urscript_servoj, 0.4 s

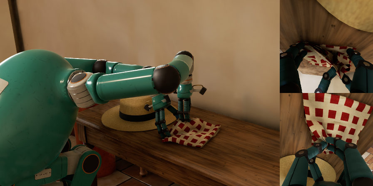R joints -24 109 72 113 -79 86 8, 493 -390 519, -3 -2 -100, -88 -48 4, 0, tips 0 -7 143, 12 7 145, -12 8 145. L joints 131 -2 -69 68 -112 70 109, 451 -357 480, 6 -46 -88, 98 22 -5, 106, tips 0 62 147, 12 -63 147, -12 -59 148. Torso joints 20. Camera -741 -1545 1243, 62 71 -34, 73 -68 -8
servoj([-0.4222, 1.8988, 1.2610, 1.9737, -1.3820, 1.5074, 0.1450]) # right
rq_move(255) # right
set_thumb([0.000, -0.007, 0.143]) # right
set_index([0.012, 0.007, 0.145]) # right
set_middle([-0.012, 0.008, 0.145]) # right
servoj([2.2790, -0.0289, -1.1984, 1.1817, -1.9549, 1.2241, 1.9064]) # left
rq_move(40) # left
set_thumb([0.000, 0.062, 0.147]) # left
set_index([0.012, -0.063, 0.147]) # left
set_middle([-0.012, -0.059, 0.148]) # left
set_torso([0.020])

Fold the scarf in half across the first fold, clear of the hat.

servoj([-0.4183, 1.8743, 1.2603, 1.9990, -1.3873, 1.5125, 0.1484]) # right
set_thumb([0.000, 0.003, 0.138]) # right
set_index([0.012, 0.000, 0.142]) # right
set_middle([-0.012, 0.000, 0.142]) # right
servoj([2.2720, -0.0348, -1.2063, 1.1869, -1.9612, 1.2210, 1.9176]) # left
rq_move(0) # left
set_thumb([0.000, 0.074, 0.144]) # left
set_index([0.012, -0.071, 0.146]) # left
set_middle([-0.012, -0.070, 0.147]) # left
